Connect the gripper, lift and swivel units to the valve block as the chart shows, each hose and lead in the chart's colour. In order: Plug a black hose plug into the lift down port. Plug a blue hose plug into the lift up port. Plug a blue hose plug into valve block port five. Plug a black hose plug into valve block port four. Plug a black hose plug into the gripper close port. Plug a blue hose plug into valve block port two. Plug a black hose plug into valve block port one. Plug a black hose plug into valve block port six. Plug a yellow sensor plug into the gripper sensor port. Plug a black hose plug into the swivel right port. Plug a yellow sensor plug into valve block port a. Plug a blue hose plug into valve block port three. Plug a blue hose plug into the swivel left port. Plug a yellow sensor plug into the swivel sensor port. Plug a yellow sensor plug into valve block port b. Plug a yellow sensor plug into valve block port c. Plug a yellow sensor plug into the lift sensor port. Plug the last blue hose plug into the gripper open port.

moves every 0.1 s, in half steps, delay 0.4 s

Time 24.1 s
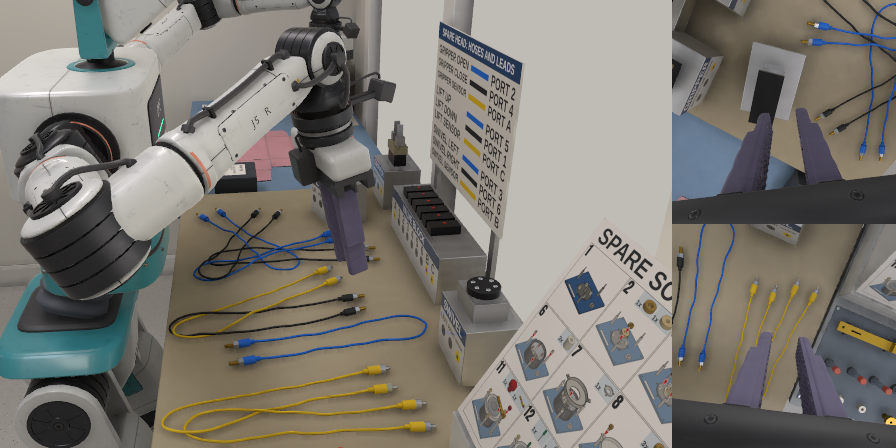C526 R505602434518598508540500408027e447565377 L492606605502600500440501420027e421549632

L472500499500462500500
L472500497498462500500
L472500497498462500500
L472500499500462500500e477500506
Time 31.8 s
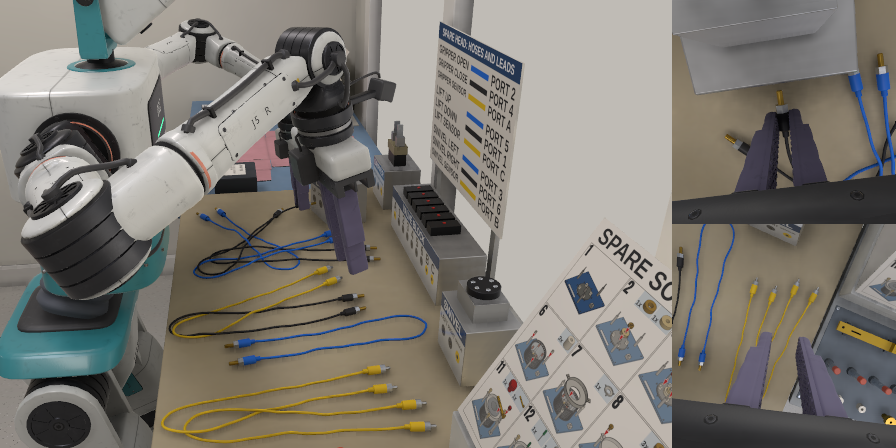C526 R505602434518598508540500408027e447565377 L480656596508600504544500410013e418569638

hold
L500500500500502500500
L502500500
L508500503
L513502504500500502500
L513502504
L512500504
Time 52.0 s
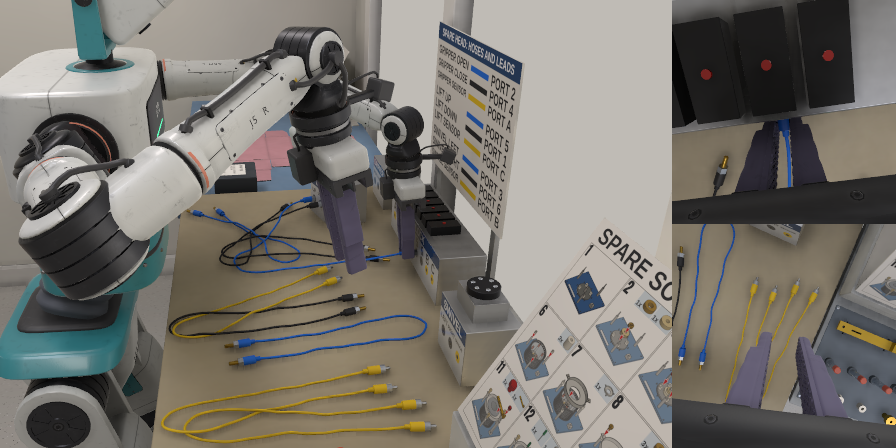C526 R505602434519598508540500408027e447565377 L535656540509600502516500401012e469575582

hold
L500500500500500500500
hold
hold
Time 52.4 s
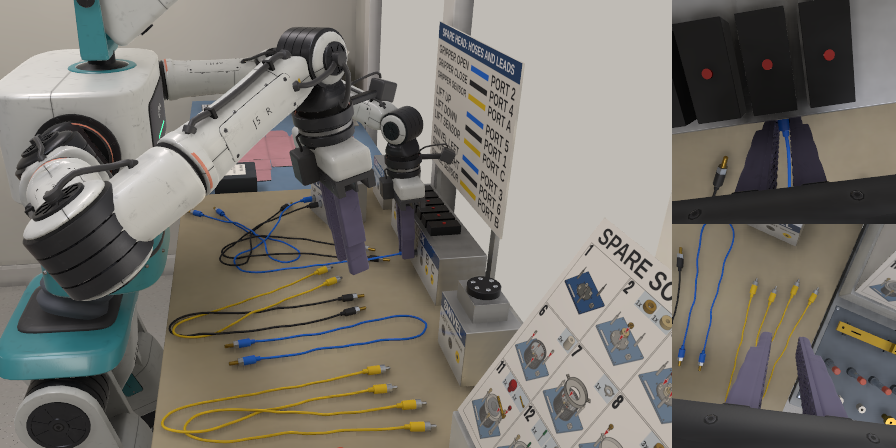C526 R506602434518598508540500408027e447565377 L535656540509600501516500401012e469575583

hold
L498500500500500500511
hold
hold
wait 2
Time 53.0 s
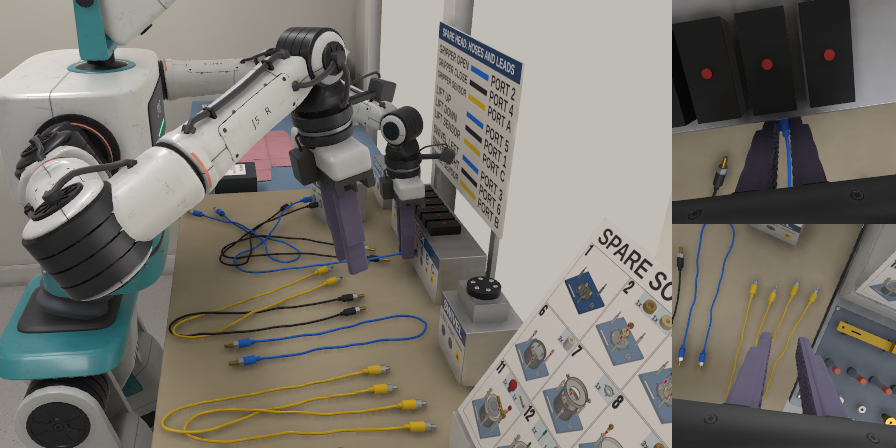C526 R505602434518598508540500408027e447565377 L535656540509600501516500401012e469575583

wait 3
L496478499500500502500
L490460500500502502500
L474464508500510502500
L457480517500520500504
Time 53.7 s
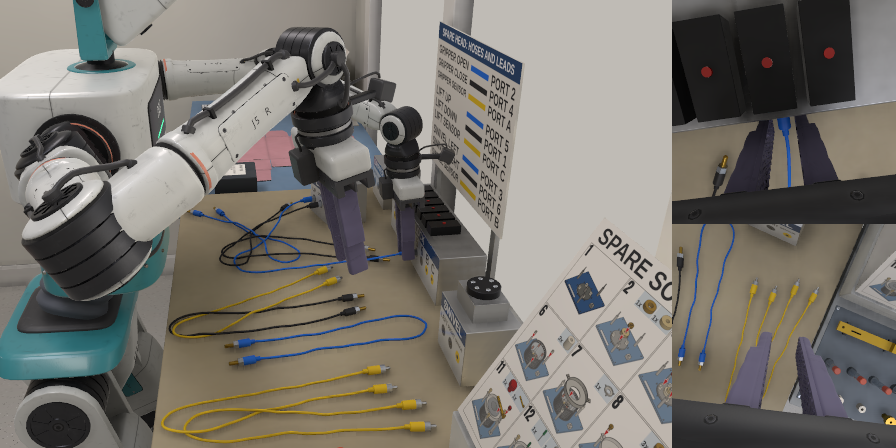C526 R505602434518598508540500408027e447565377 L535656540509600501516500401023e469575583

L453488525500528500500
L455494529500532500500
L461502530500530500500
L467510527500526502500e482496538
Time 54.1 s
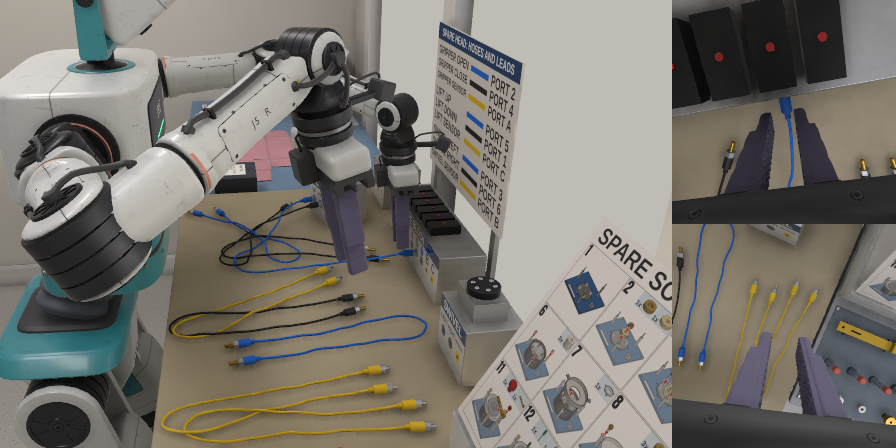C526 R505602434518598508540500408027e447565377 L531650542508600501511500401023e468572586

L479520519500518502500
L488526510500510500500
L493520505
hold
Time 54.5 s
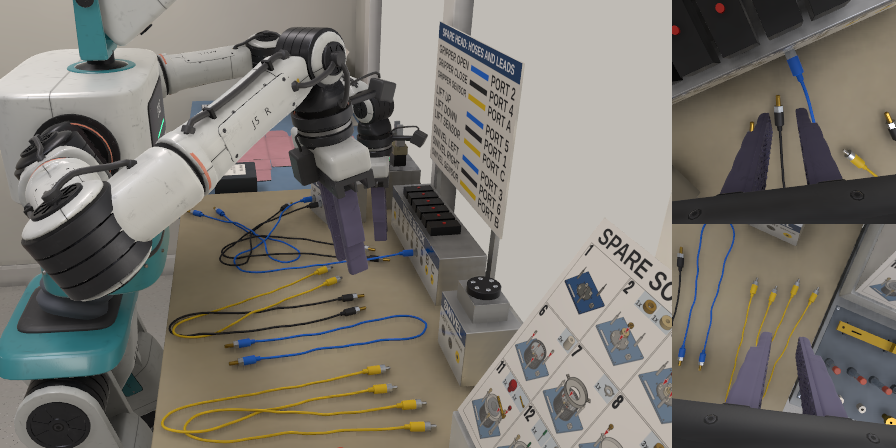C526 R505602434518598508540500408027e447565377 L521649548509600499489500401027e463569599

hold
hold
hold
hold
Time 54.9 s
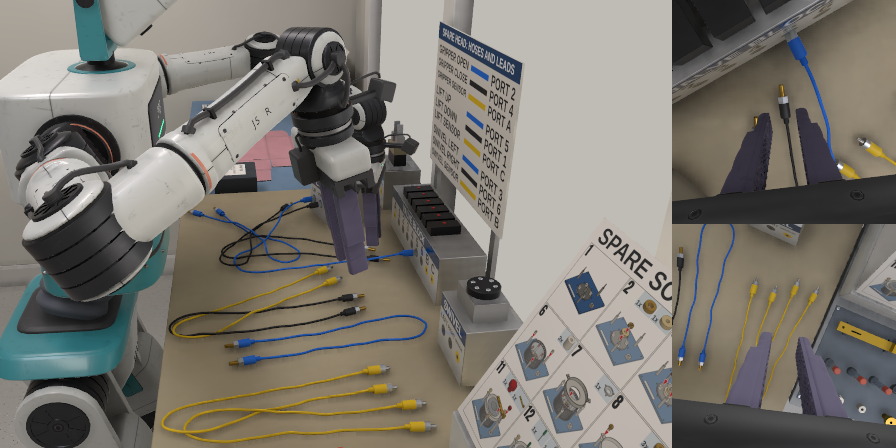C526 R505602434519598508540500408027e447565377 L519653550509600498482500402027e461571603

L502498498
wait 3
L500526500502502502500
L498552500
L498556500
L500544500
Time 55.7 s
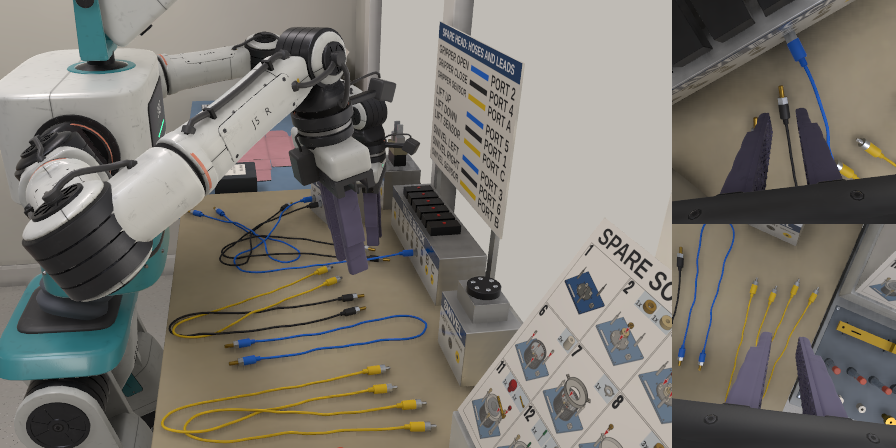C526 R505602434518598508540500408027e447565377 L519653550509600498482500402027e461570603

L500524500
L500508500
L500500500
L500500500500500500473
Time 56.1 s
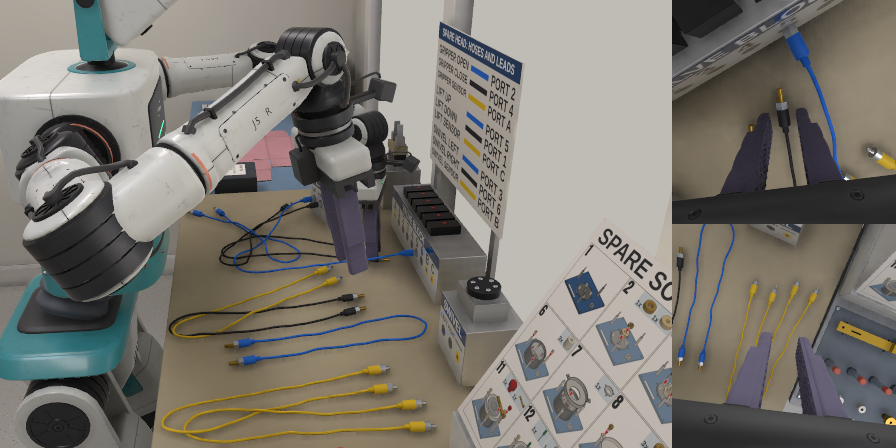C526 R505602434518598508540500408027e447565377 L519662550507600499481500402027e462575601

hold
hold
hold
hold
hold
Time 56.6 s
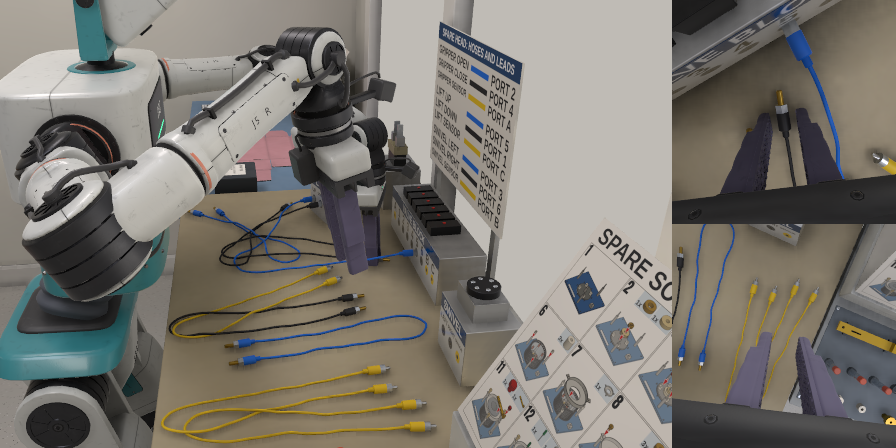C526 R505602434518598508540500408027e447565377 L519664550507600499481500402027e462577601

L500480500
L500460500e497476504
L504444499500494500500e498464500
L511440498500488500500
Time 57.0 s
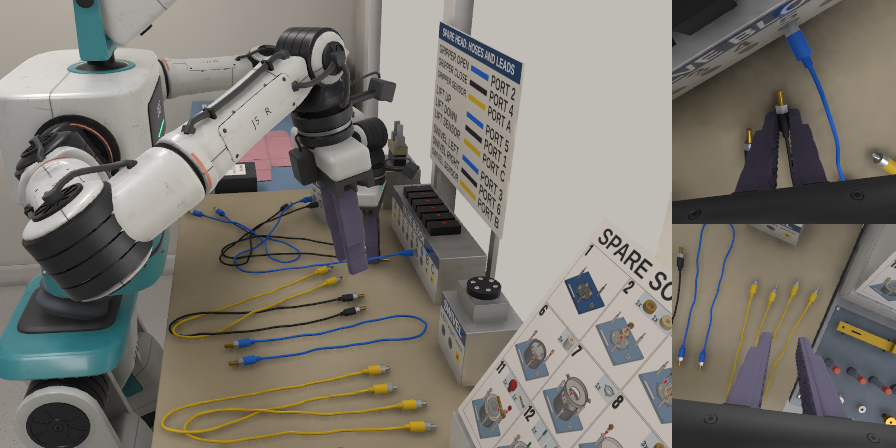C526 R505602434518598508540500408027e447565377 L519664550507600499481500402012e462577601

L517454497500478500500
L523472496500472500500
L525488496500470500500
L525498496500470498500
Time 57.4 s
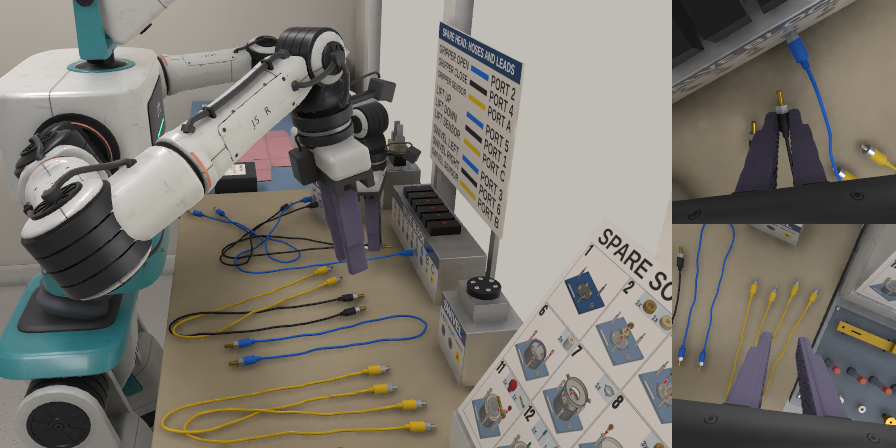C526 R505602434518598508540500408027e447565377 L520655549508600499484500401012e462572601

L519512497500476498500
L512524498500482498500
L508530499
L504528499
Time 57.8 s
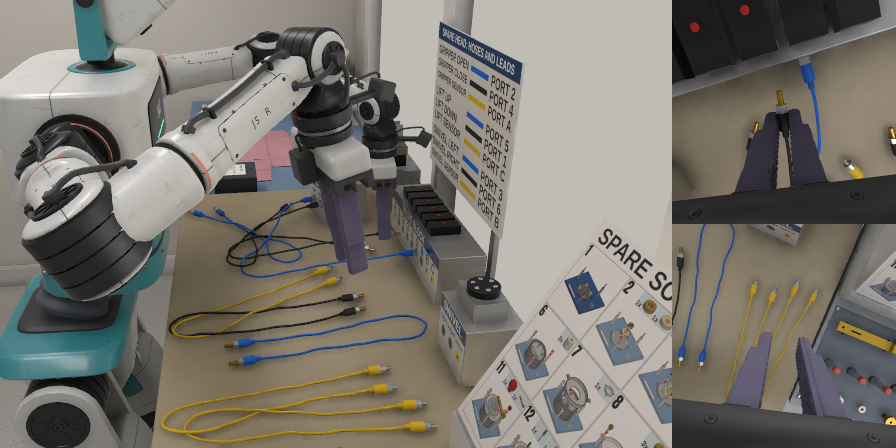C526 R505602434519598508540500408027e447565377 L525650548508600501508500400012e464570596

L502518500500500500500
hold
hold
hold
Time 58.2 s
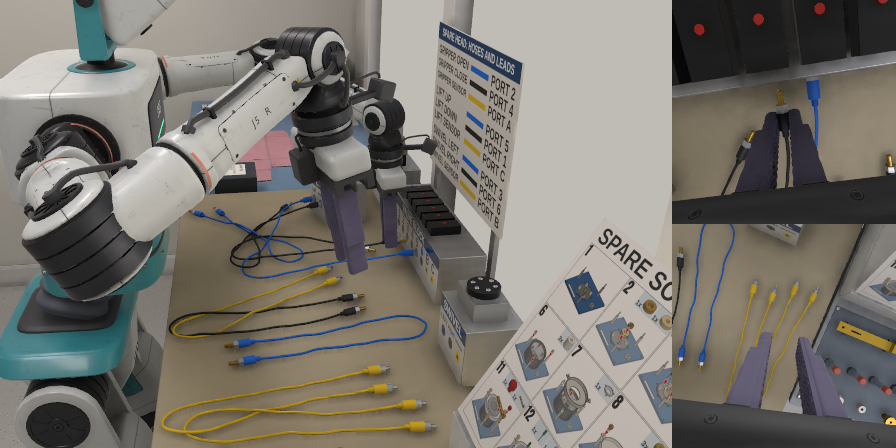C526 R505602434519598508540500408027e447565377 L527655548508600502516500401012e465573594

L506498501500498502500
L514498502497498504500
L514500502
L510500502
L510500502
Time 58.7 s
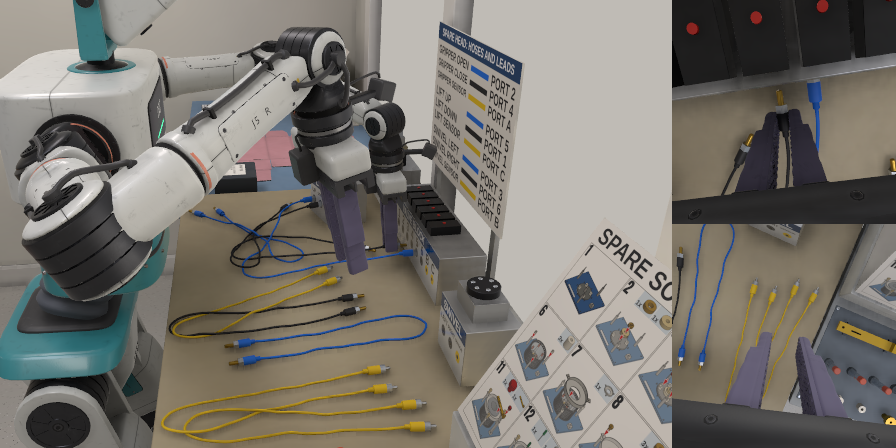C526 R505602434518598508540500408027e447565377 L527656548508600502516500401012e465574594

L512500502
L508500501
hold
hold
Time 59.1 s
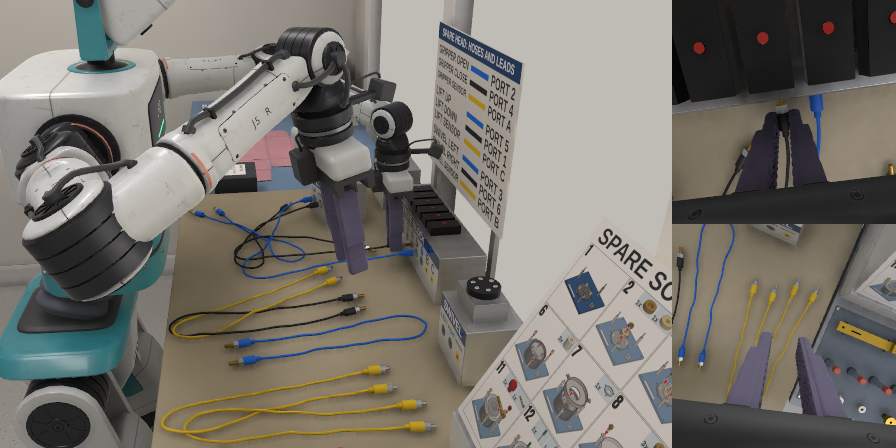C526 R505602434518598508540500408027e447565377 L530656549507600501517499401012e466575592

hold
L510500502
L516500503500500498500
L520502503501500496500
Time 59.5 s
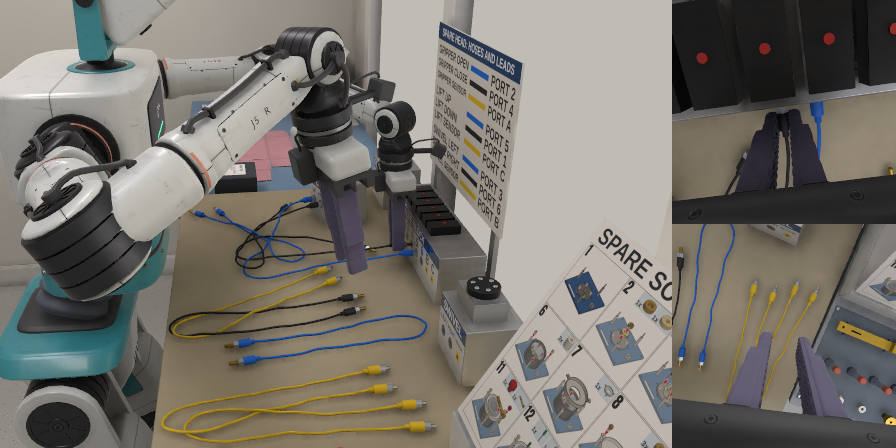C526 R505602434519598508540500408027e447565377 L531656549506600501517500401012e466575591

L518502503e504496490
L522502504501500494500
L524502504
L526502504
L522502504501500494500
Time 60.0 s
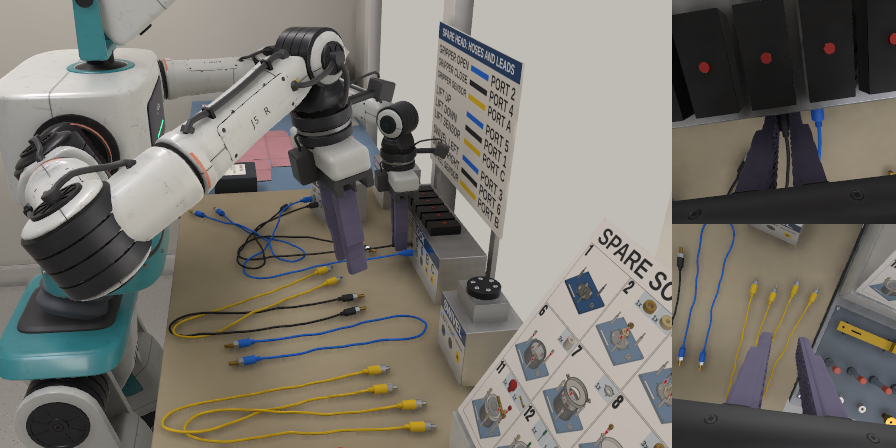C526 R505602434519598508540500408027e447565377 L532656549506600501517500401012e467575590

L520502503
hold
L512502502499500496500
L504500501498500498500
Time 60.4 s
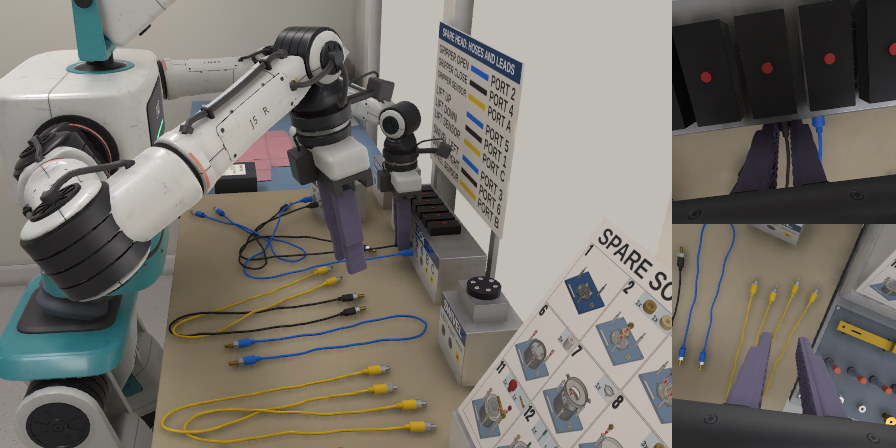C526 R505602434519598508540500408027e447565377 L534656549507600501517500401012e467575588

L498500500498500500500
L494500499500500502500
hold
hold
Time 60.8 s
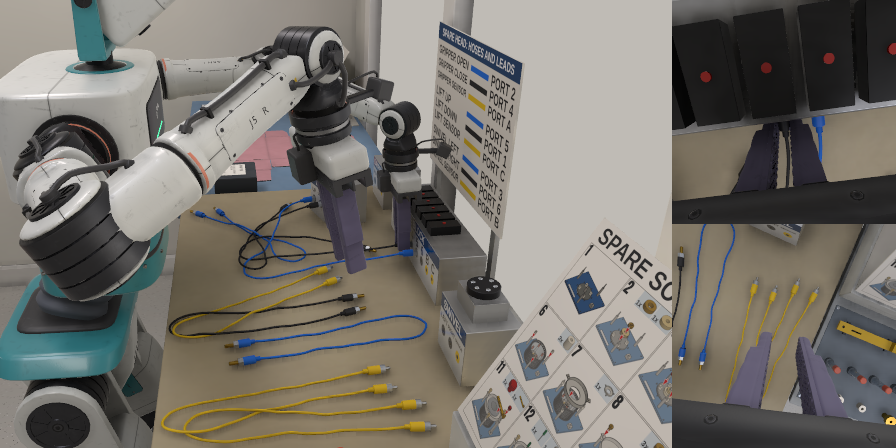C526 R505602434519598508540500408027e447565377 L534656549507600502517500401012e467575588

L500500500500500500500
hold
hold
hold
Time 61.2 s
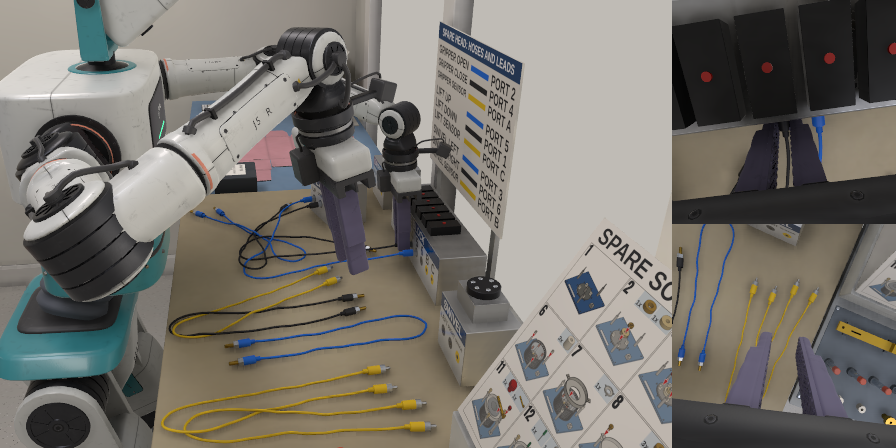C526 R506602434518598508540500408027e447565377 L534656549507600501517500401012e467575589

L498500500500500500511
hold
hold
hold
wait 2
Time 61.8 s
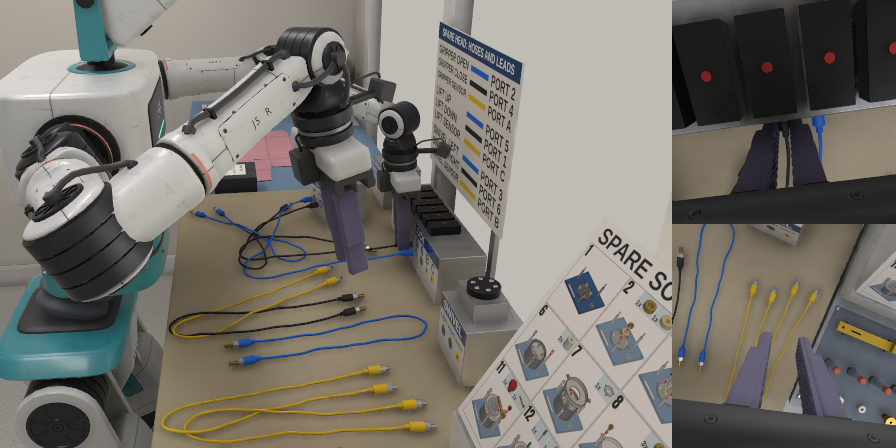C526 R505602434518598508540500408027e447565377 L534656549507600501517500401013e467575589

hold
L496478499500500502500
L490458500499502504500
L475464506500512502500
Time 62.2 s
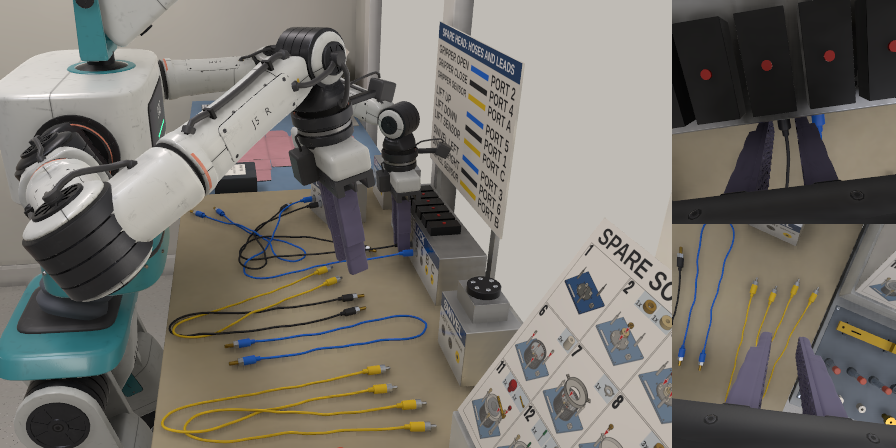C526 R505602434518598508540500408027e447565377 L533656549507600501517500401023e467575589

L461482514500524500504
L460492522500532500500
L462494524500536500500
L466496523498536500500
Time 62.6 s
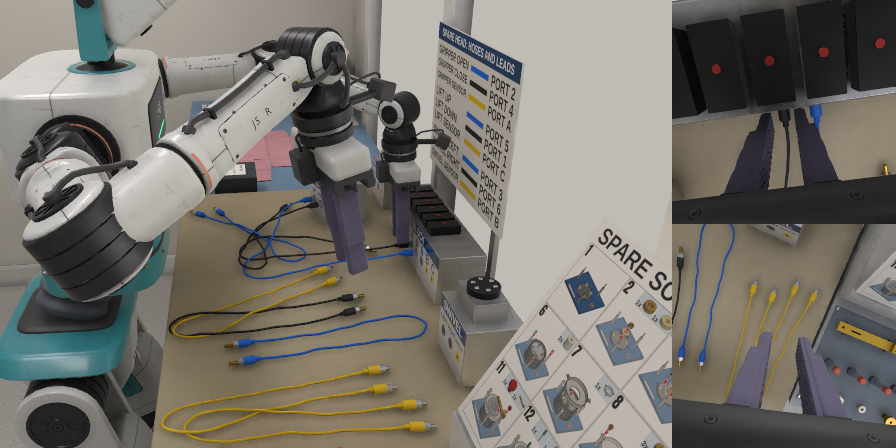C526 R505602434518598508540500408027e447565377 L532651549506600501515500401023e467573590

L468498523498536500500e477490539
L469500525500536500500e478492535
L469502525500534500500
L472508522500530500500
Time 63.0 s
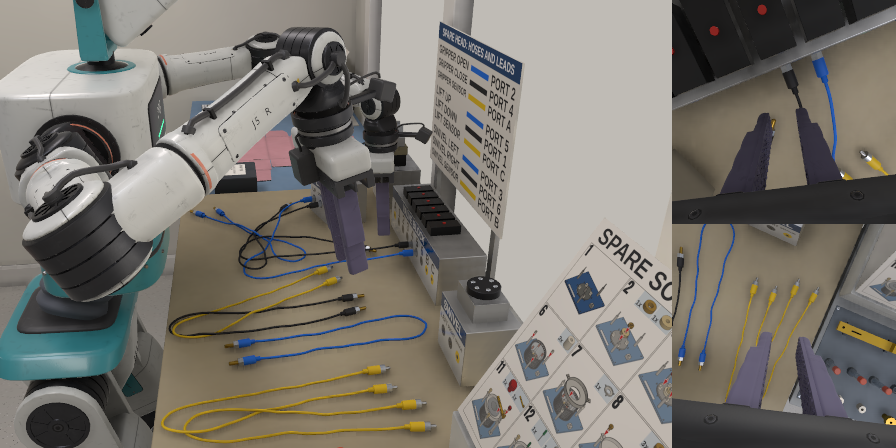C526 R505602434518598508540500408027e447565377 L522648555507600499487500401027e461570603

L477512518500526500500
L484518514500520500500
L489524508500512500500
L493518503
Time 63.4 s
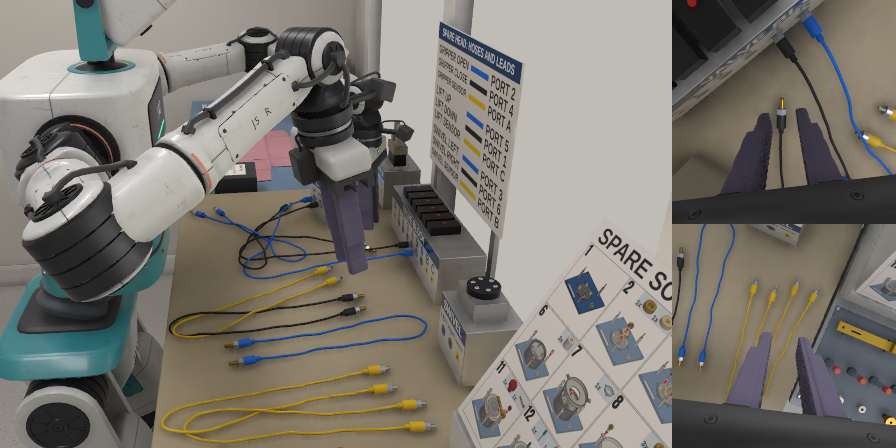C526 R505602434518598508540500408027e447565377 L517649559507600497464500407027e456569610

hold
L500500500500500502500
hold
hold
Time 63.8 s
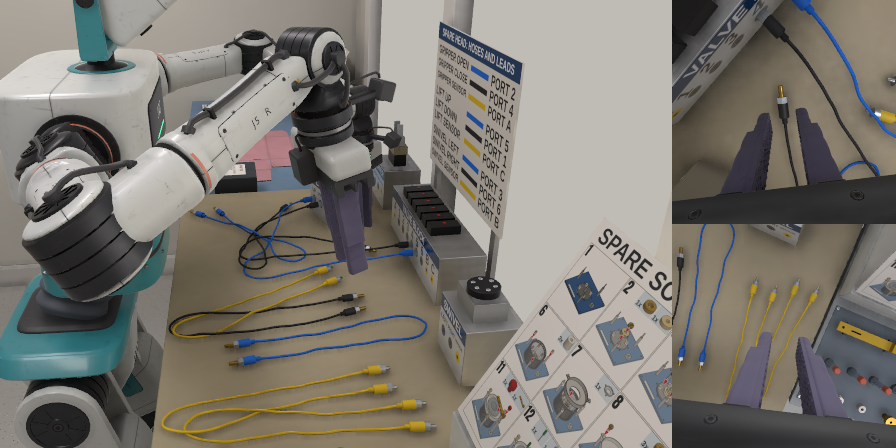C526 R505602434518598508540500408027e447565377 L513653562507600496452500412027e453571614

L500526500502502498500
L502550500502504498500
L502554500
L502542500e503514496
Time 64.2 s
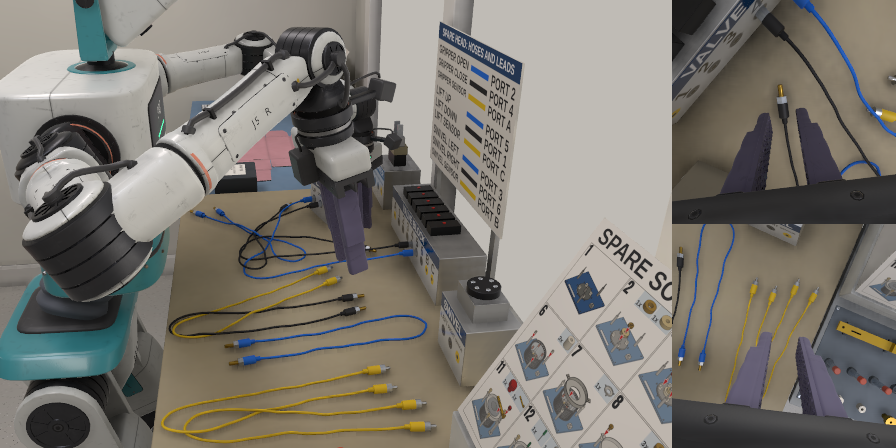C526 R505602434518598508540500408027e447565377 L513653562506600496452499412027e454572614

L500524500
hold
hold
L500500500500500500473
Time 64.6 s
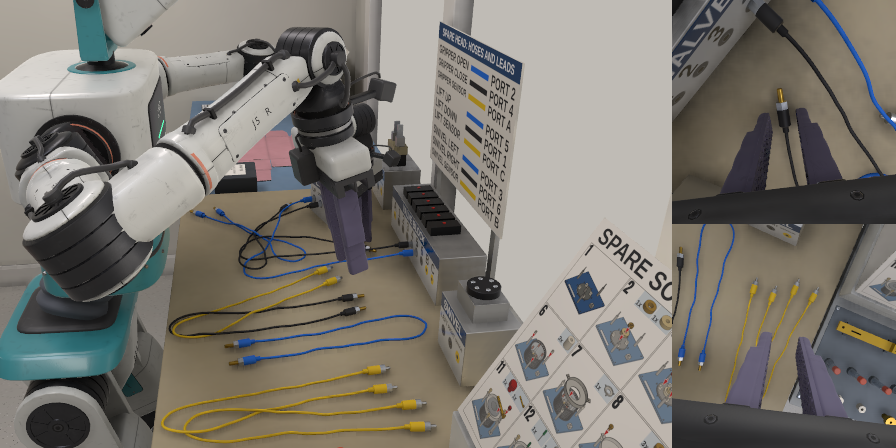C526 R505602434518598508540500408027e447565377 L513662562507600496451500413027e454576613

hold
hold
hold
hold
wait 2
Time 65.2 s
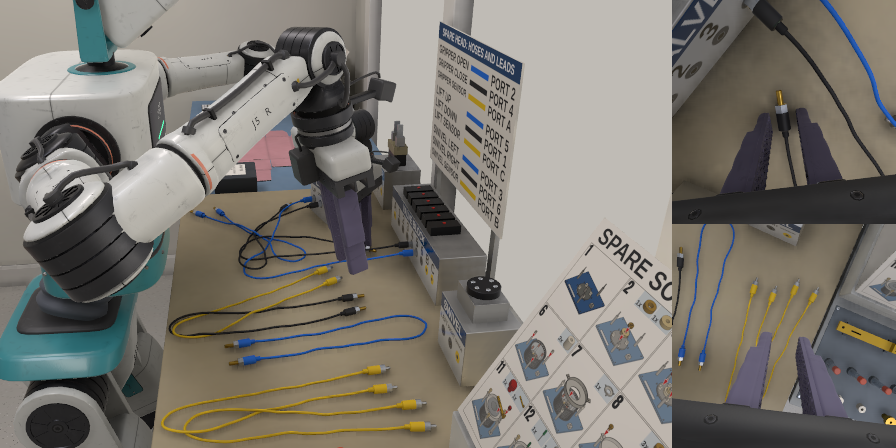C526 R505602434519598508540500408027e447566377 L513664562507600497451500413027e455577613

hold
L500476500
L502452502500498500500
L506438515500488500500
L507440530500478500500
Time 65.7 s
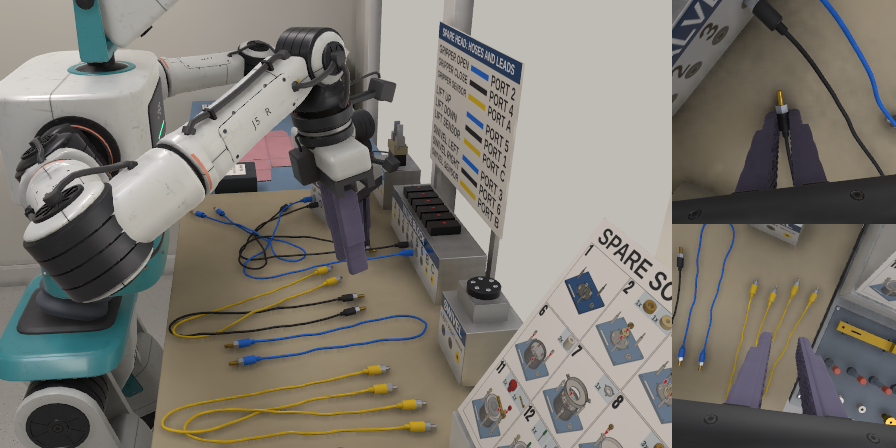C526 R505602434518598508540500408027e447566377 L513664562507600497451500413012e455577613

L510452540500470500500
L511468544500464500500e488482512
L513470547500464500500e488478510
L514464549500464500500
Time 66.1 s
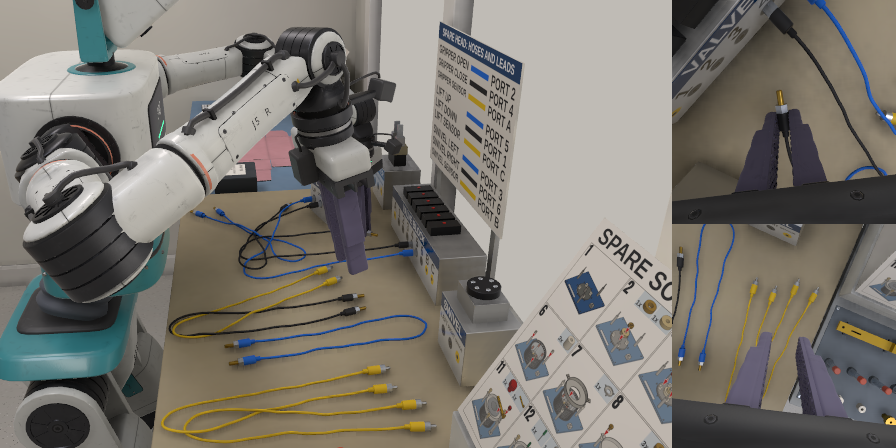C526 R505602434518598508540500408027e447566377 L514654564508600497456501410012e454573614

L513456547500464500500
L512450549500464498500
L510456550500466500500
L508466550500472500500
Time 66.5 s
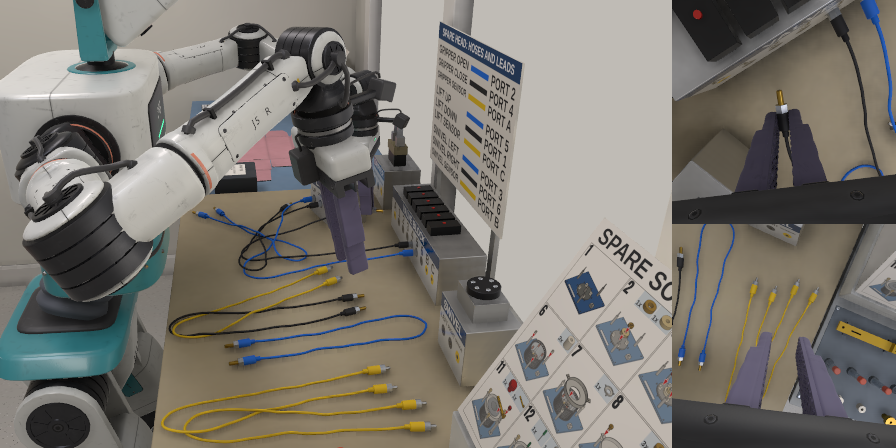C526 R505602434519598508540500408027e447565377 L517646574508600499481500402012e450568617

L505476556502478500500
L500484561502484500500
L494490564
L489496565500498500500e472498524
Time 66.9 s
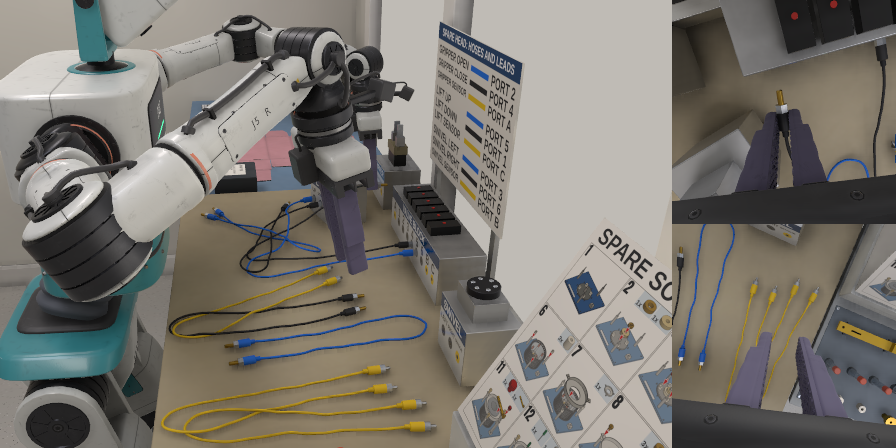C526 R505602434518598508540500408027e447566377 L519636585509600500507500400012e447565619

L489500565e472498522
L490500563
L489504565
L489508565
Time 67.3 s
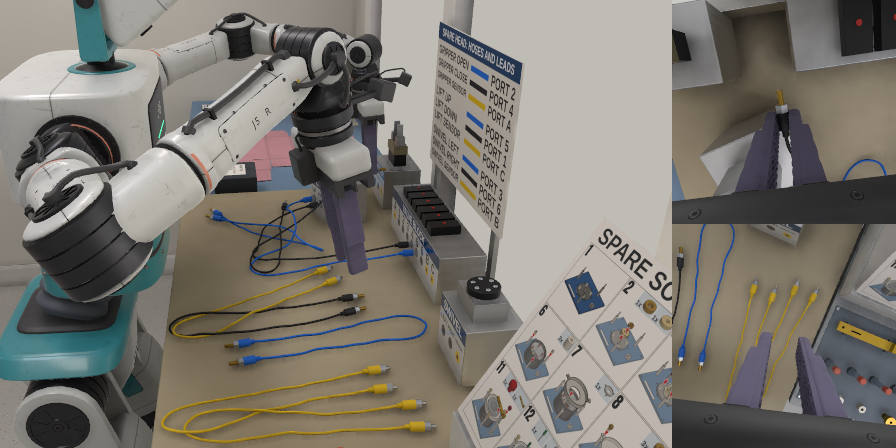C526 R505602434519598508540500408027e447565377 L518633600508600502517500401012e442564624

L488518561
L489528555
L492534549
L493536539
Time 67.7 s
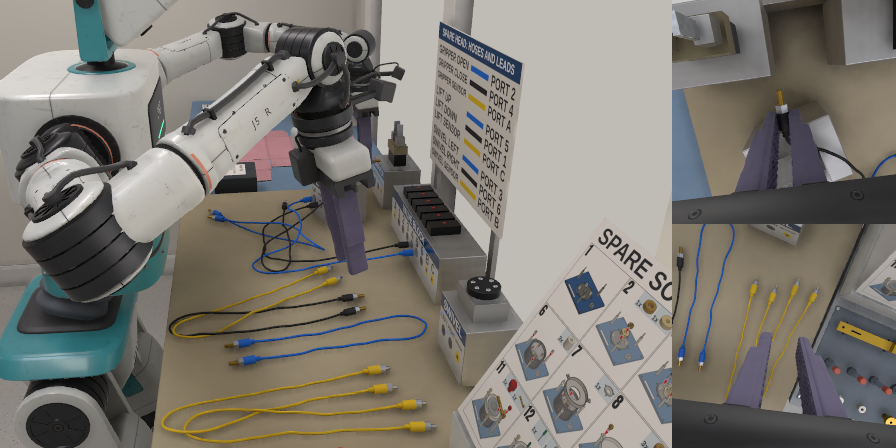C526 R505602434518598508540500408027e447566377 L516634612508600502517500401012e438565628

L495540528502500498500e491510507
L497546518e497512504
L498548510e504514501
L499548506
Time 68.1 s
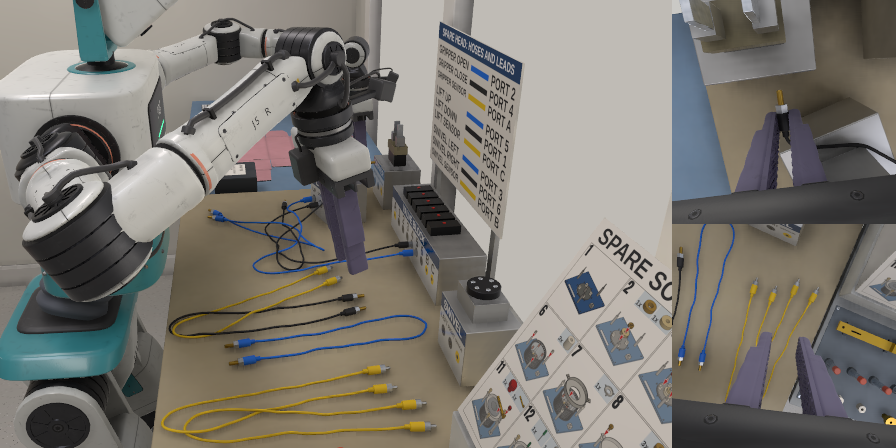C526 R505602434519598508540500408027e447566377 L514641624508600501517500401012e434569631

L500546502
L500538502
L500524502
hold
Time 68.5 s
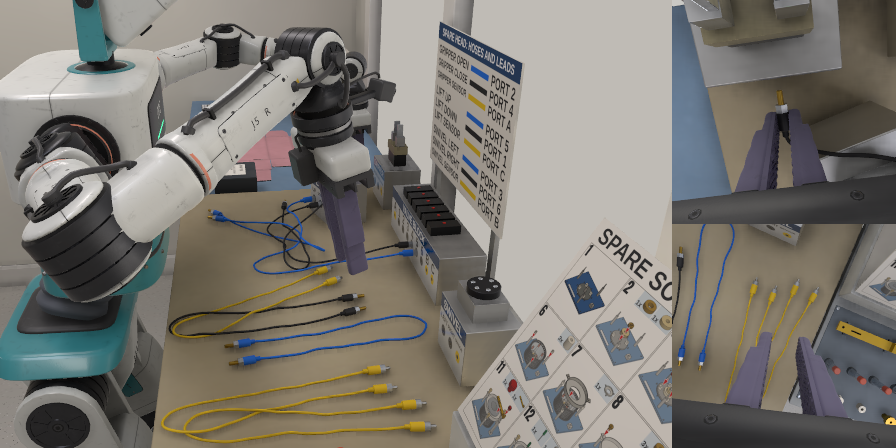C526 R505602434518598508540500408027e447565377 L513649626509600502517501401012e433571631

hold
hold
hold
hold
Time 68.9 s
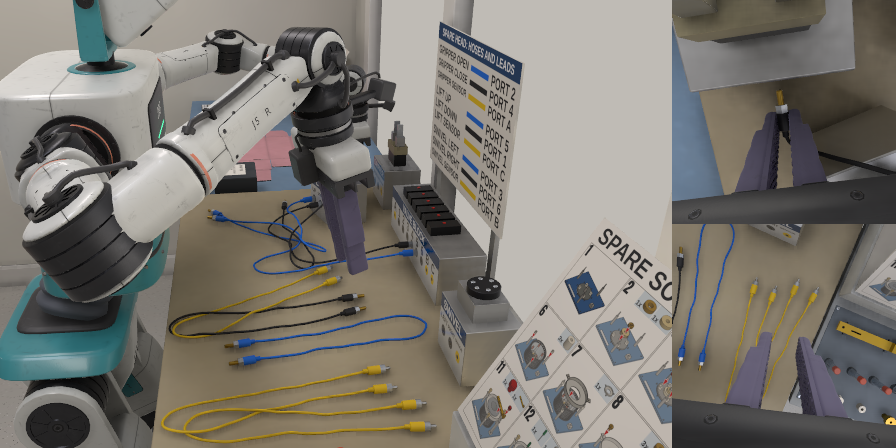C526 R505602434519598508540500408027e447566377 L514656627509600502517501401012e434574631

L508504503500500502500
L515506507497500506500
L517506505
L516502503
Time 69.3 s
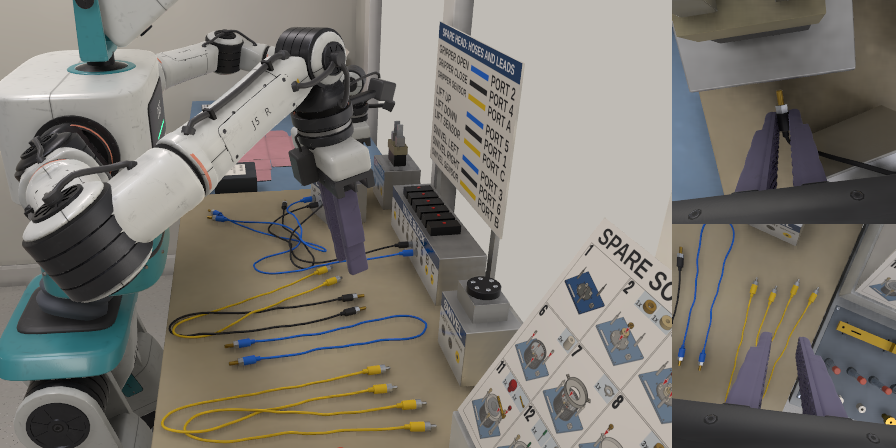C526 R505602434519598508540500408027e447566377 L513656627509600502517501401012e434574631

L513500504
L513502504
hold
hold
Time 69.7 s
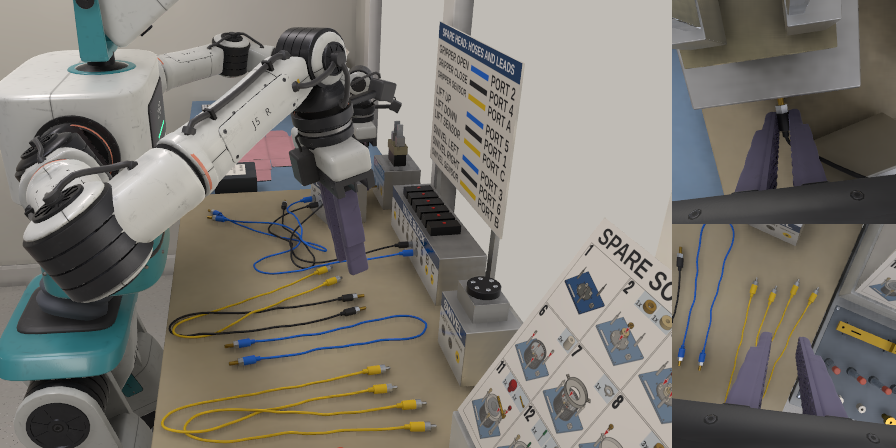C526 R505602434518598508540500408027e447566377 L516656627506600500517499402012e438575629

hold
hold
L510504504
L515504505503502496500
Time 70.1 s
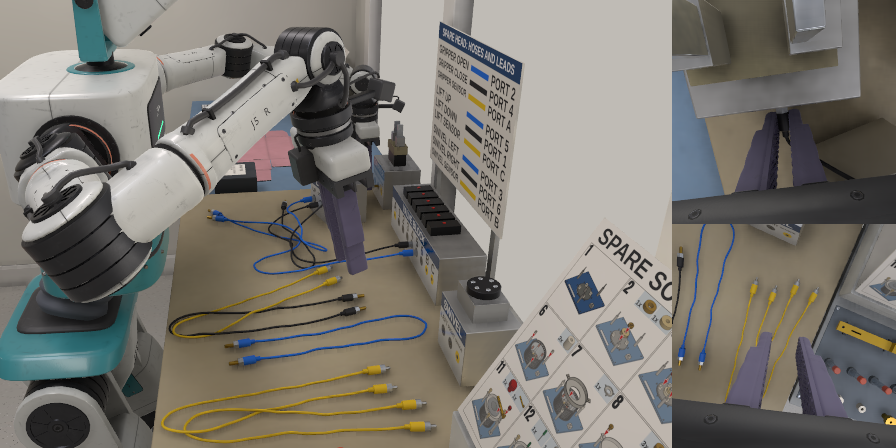C526 R505602434519598508540500408027e447566377 L518656628506600501517500402012e440576627

L519504505
L518504503501500496500
L522504504501500494500
L523504506
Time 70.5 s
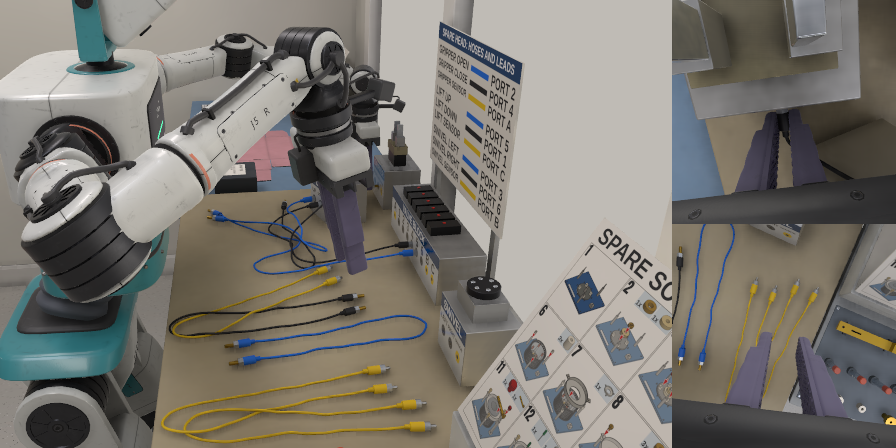C526 R505602434519598508540500408027e447566377 L518656628506600501517500401012e440576627

L525504506501500492500
L525504506
hold
L518504503
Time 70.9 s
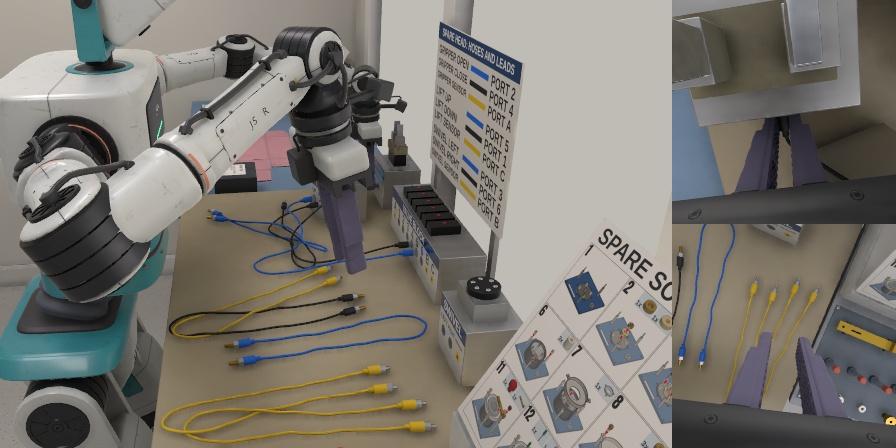C526 R505602434519598508540500409027e447566377 L519656628506600501517500401012e442576626

L512504502501500496500
L504502501500500498500
L500502500500500500500
L496502499500500502500
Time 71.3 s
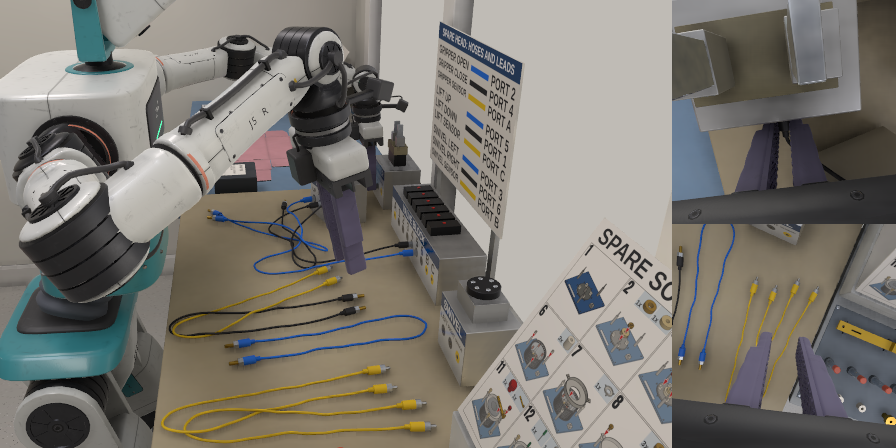C526 R505602434519598508540500408027e447566377 L520656628507600501517500401012e442576625

hold
L496502499
hold
hold
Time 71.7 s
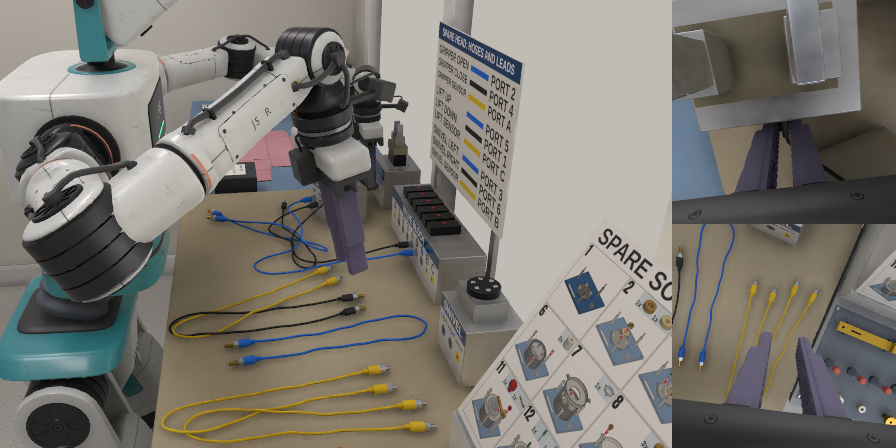C526 R505602434518598508540500408027e447566377 L520656628507600501517500401012e442576626

L500500500500500500500
hold
hold
hold
L500500500
hold
hold
hold
L500500500500500500511
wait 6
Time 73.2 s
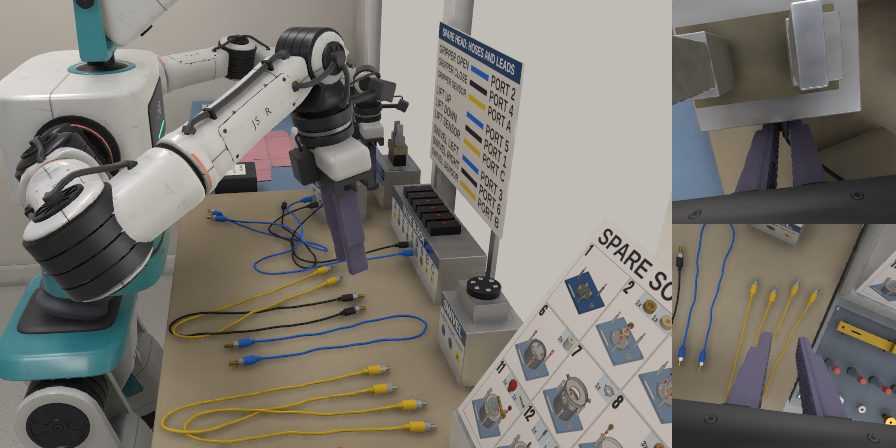C526 R505602434518598508540500408027e447566377 L520656628506600501517500402012e442576626

hold
L496478499
L492460501500504502500
L482466513500514502500
L473486526500526500504
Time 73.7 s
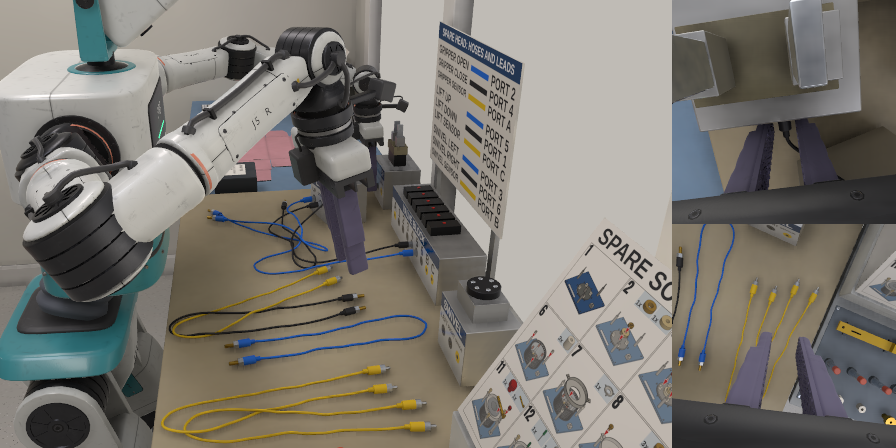C526 R505602434518598508540500408027e447566377 L520656628507600501517500401023e442576626

L478496537500534498500
L484500538500536498500
L486500536500538500500
L486500534502538500500
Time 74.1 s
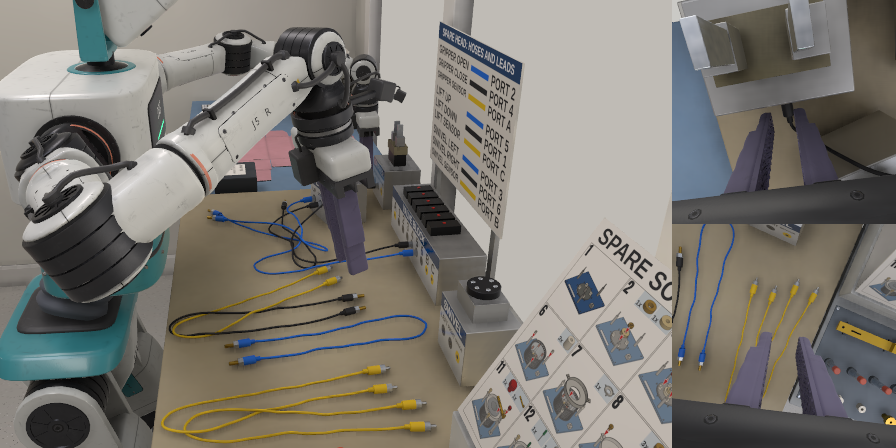C526 R505602434518598508540500408027e447566377 L518650630506600501510500400023e440574627

L483500530502536498500
L480500523500536498500
L477500515500538498500e480496513
L477500506500538498500
